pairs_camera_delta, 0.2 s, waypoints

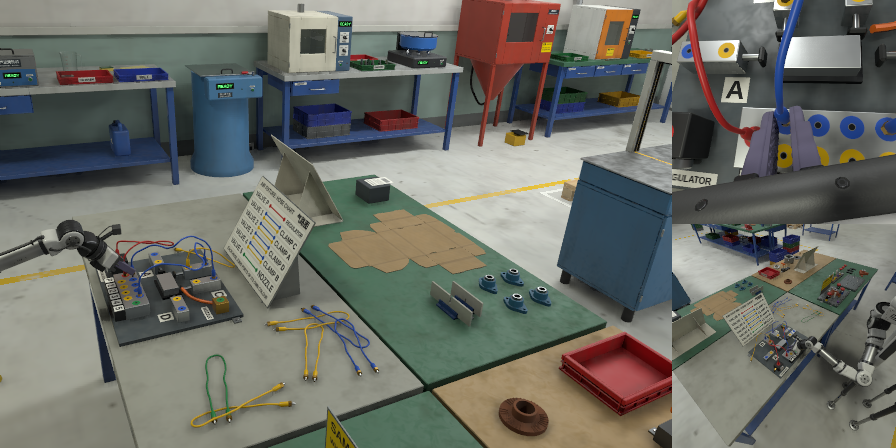R -632 139 1767, 46 49 74, 68 34 -65, 13. Base. Camera 1003, 5 -90 -43

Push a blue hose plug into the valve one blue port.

position x=+0 y=+0 z=+0 grip=-12 | base forward=+0 left=+0 turn_left=+0.0
